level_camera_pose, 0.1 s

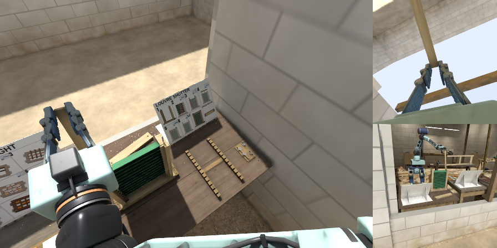R -242 253 212, -54 0 84, -83 -14 -54, 21. Base. Camera 948, 1 79 61, 100 -1 0
R440563303446500584417486446021 B500500500

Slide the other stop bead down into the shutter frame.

R439564303446500584417487446000
